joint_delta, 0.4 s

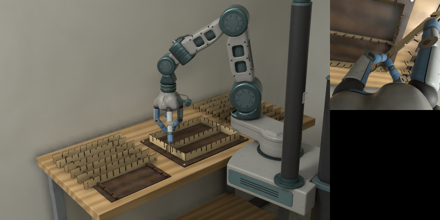R joints 11 -40 2 129 -1 47 -17, 480 110 80, 2 3 -100, 70 72 3, 0, tips 0 -6 156, 116 0 144, 0 10 157, -118 0 143. Torso joints 583. Base. Camera -581 1227 776, 64 -67 -37, -73 -68 -4

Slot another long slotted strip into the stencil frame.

R533590481523519491722500t500528479i493500505m500459462r507500505 B500500500
